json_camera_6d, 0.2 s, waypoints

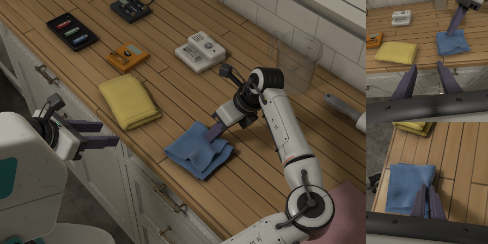R 75 34 1296, -40 47 79, 71 -39 59, 8. L -180 28 1174, 57 1 82, 70 52 -49, 50. Camera 1033, -3 -66 -75
{"right": {"position": [0.075, 0.034, 1.296], "rotation": [-0.584, -0.793, 0.171, 0.706, -0.392, 0.590], "gripper": 0.008}, "left": {"position": [-0.180, 0.028, 1.174], "rotation": [0.435, -0.854, -0.285, 0.699, 0.520, -0.490], "gripper": 0.050}}

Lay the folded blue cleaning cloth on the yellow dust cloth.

{"right": {"position": [0.063, 0.012, 1.269], "rotation": [-0.583, -0.794, 0.171, 0.705, -0.390, 0.592], "gripper": 0.004}, "left": {"position": [-0.180, 0.028, 1.174], "rotation": [0.439, -0.851, -0.289, 0.694, 0.526, -0.492], "gripper": 0.050}}
